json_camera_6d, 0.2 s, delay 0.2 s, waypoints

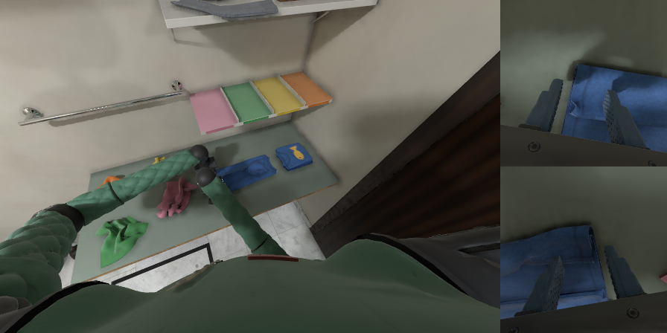R -183 127 894, 0 38 93, -93 34 -14, 46. L -230 39 961, 4 47 88, 93 -35 14, 46. Base. Head -9 54. Camera 1603, 0 -58 -82
{"right": {"position": [-0.183, 0.127, 0.894], "rotation": [0.371, 0.860, -0.351, -0.929, 0.345, -0.137], "gripper": 0.046}, "left": {"position": [-0.230, 0.039, 0.961], "rotation": [-0.376, -0.811, 0.448, 0.926, -0.350, 0.142], "gripper": 0.046}, "base": [0.000, 0.000, 0.000], "head": [-0.151, 0.949]}

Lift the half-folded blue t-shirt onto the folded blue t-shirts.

{"right": {"position": [-0.180, 0.128, 0.895], "rotation": [0.377, 0.858, -0.349, -0.926, 0.349, -0.143], "gripper": 0.046}, "left": {"position": [-0.228, 0.039, 0.962], "rotation": [-0.379, -0.810, 0.447, 0.924, -0.353, 0.145], "gripper": 0.046}, "base": [0.000, 0.000, 0.000], "head": [-0.152, 0.947]}
